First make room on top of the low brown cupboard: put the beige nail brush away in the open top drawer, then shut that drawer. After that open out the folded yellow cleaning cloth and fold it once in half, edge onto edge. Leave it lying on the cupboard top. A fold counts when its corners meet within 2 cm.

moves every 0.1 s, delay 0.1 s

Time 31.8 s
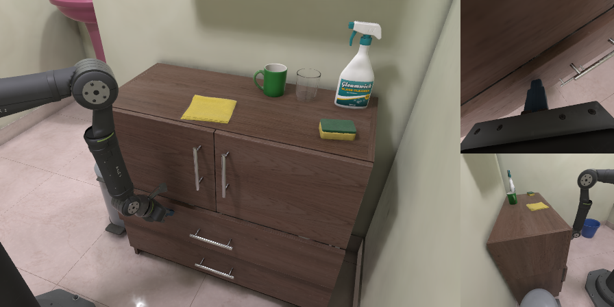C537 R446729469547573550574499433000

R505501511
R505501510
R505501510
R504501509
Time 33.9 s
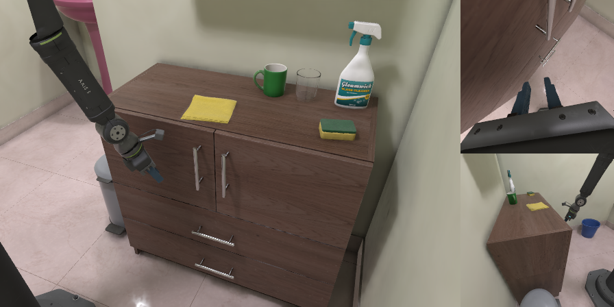C537 R444668451537591518548498412029

R503478500498504504500
R502479500498504504500
R501480500498504504507
R502469500497506505500
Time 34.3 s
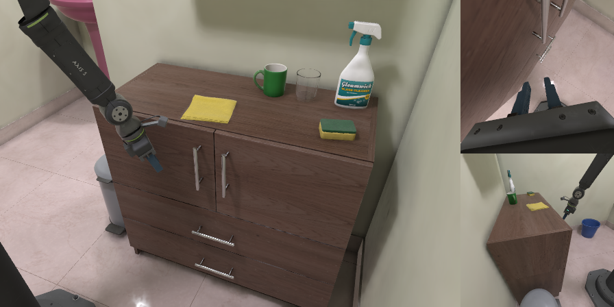C537 R444659451532594513543498410036

R503456500496508507506
R505447501496509508500
R507448503496510509504
R514450508497513510500
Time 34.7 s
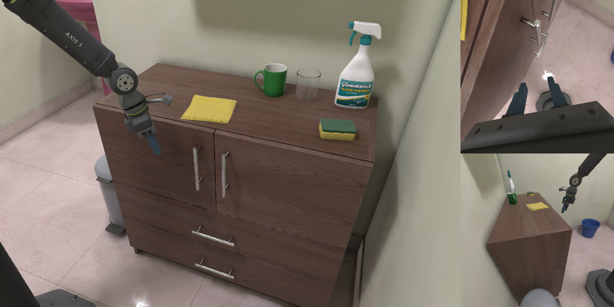C537 R446638452522597504530497405046

R521458514498514509500
R530468521499515508500
R537479527500516508500
R542490530501516507500
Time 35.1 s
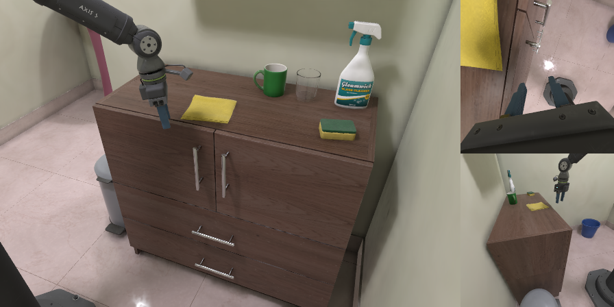C537 R458624460510599499509498400046

R544496532502515505503
R545500533502515505500
R543500532502515505500
R530501522502511503500
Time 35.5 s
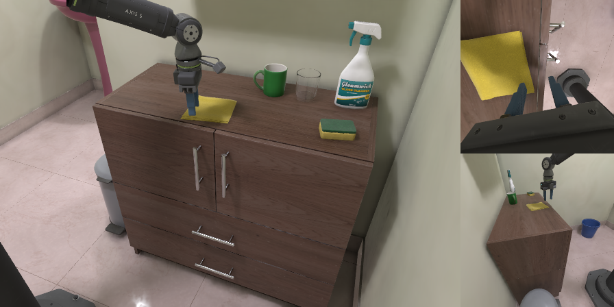C537 R477622474501600500486500401050

R513500509
hold
hold
hold
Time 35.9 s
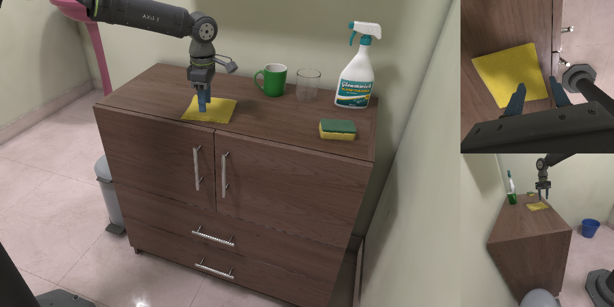C537 R481622476500600501482501402049

hold
R500512502500501500500
R501523503
R500525502
R500517501
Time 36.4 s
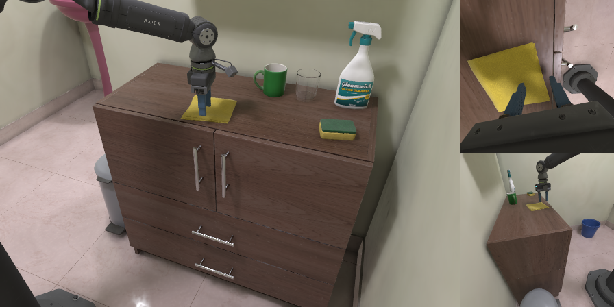C537 R481629477500600500481501402049

R500509501
hold
hold
hold
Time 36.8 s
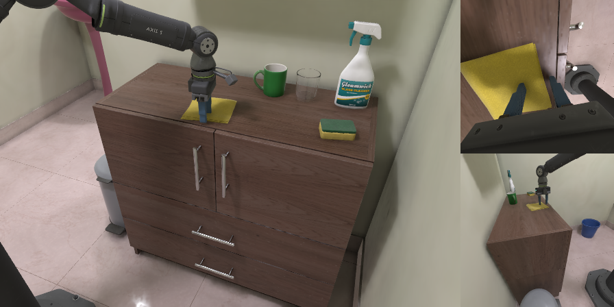C537 R481632477500600501481501402049

R500501500
R500502500
R500503500
R497503501
R485502506500502500500
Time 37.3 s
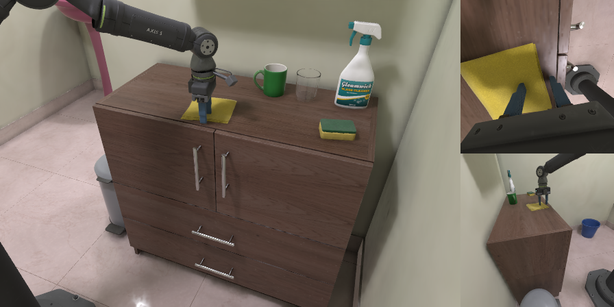C537 R480633477501600501481501402049

R470502513500503501500
R463502516499503501500
R462502515499503500500
R461502516500504500500
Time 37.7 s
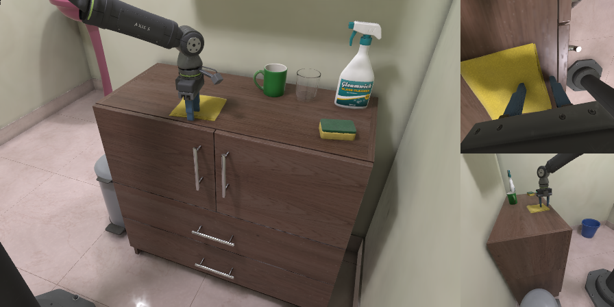C537 R466633483501600500477501403049

R463502515500504501500
R461502516500503501500
R462502516499503501500
R461502516499504501500
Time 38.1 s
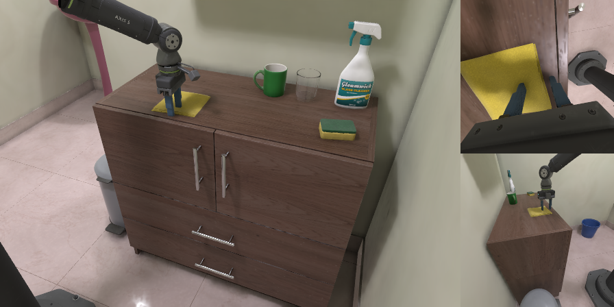C537 R451633490501600501471501404049

R462502515500504501500
R461502516500503500500
R462502516499503500500
R460502516499503501500
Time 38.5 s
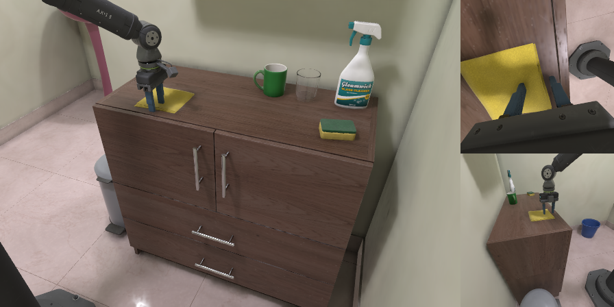C537 R435633497501600500466501406049

R464503514500503501500
R477502509500502501500
R491502503
hold
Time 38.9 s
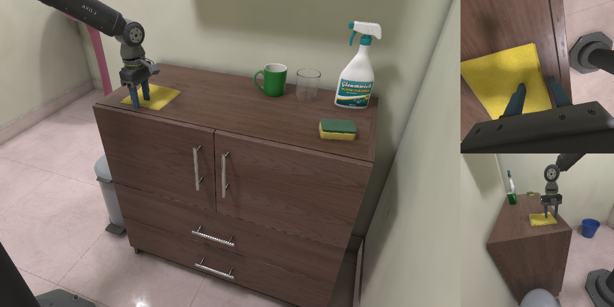C537 R425633501501600501463501407049

hold
R500502500500500501491
hold
R499502500
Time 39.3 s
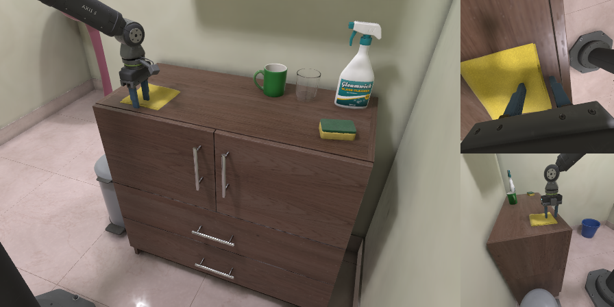C537 R425633501500600501463501407049

R499502500499500500500
R499502499499500500490
R500501499499500500490
R500502499499500500492
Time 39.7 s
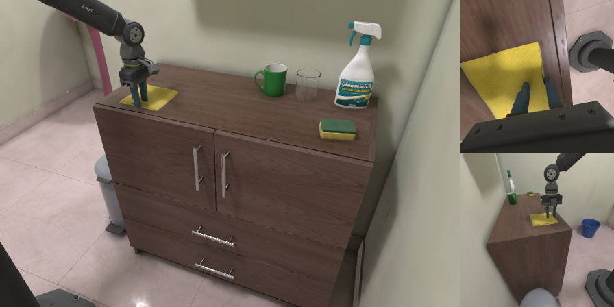C537 R425633501501600500463501407031

hold
R500501499
hold
R500502500500500500490
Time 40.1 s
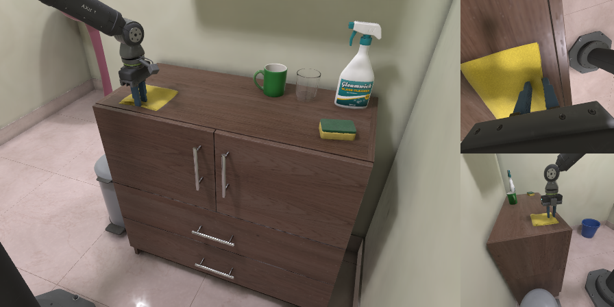C537 R425633501501600500463500407024

R500502500500500500490
R501502500500499501492
R501501500500499501492
R500502500500500500492
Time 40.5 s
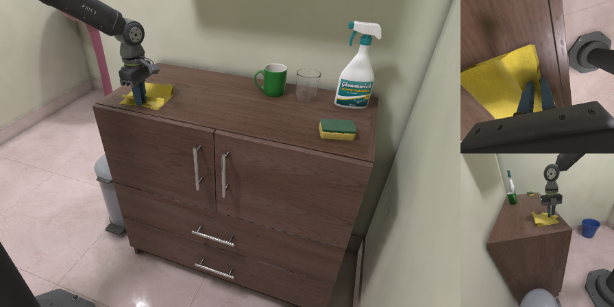C537 R425633501500600500464500407014

R500502500500500500493
R500502500500500500500
hold
hold
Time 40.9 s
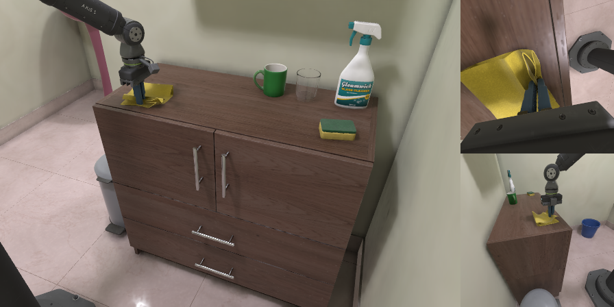C537 R425632501500600500464501407006

R500501499
hold
hold
hold
R500502500
hold
R500501499
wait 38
R501502500
hold
hold
hold
hold
hold
hold
hold
hold
R500501500500500500497
hold
hold
hold
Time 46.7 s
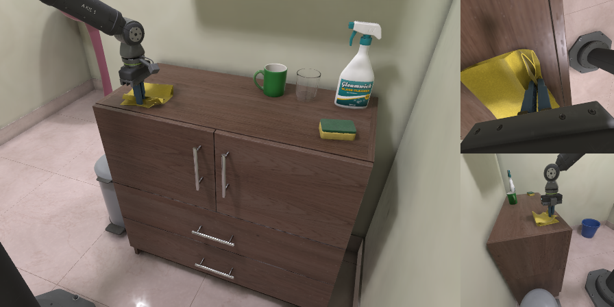C537 R425632501500600500464500407006

hold
hold
R500502499500500500497
hold
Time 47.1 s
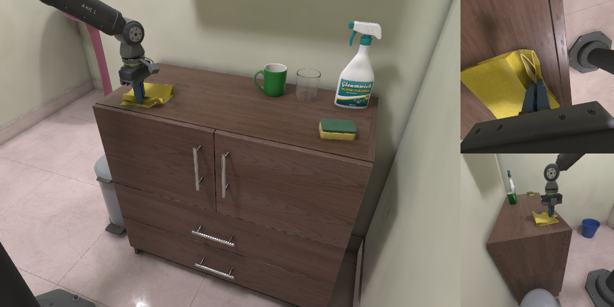C537 R425632501500600501464501407003

hold
hold
R502490504495500502500
R504480509490500504500
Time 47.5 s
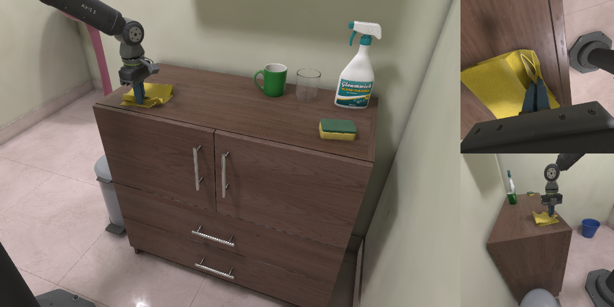C537 R425631501499600498464498407003

R505475512488500505500
R504477510489501504500
R502485506493500503500
hold
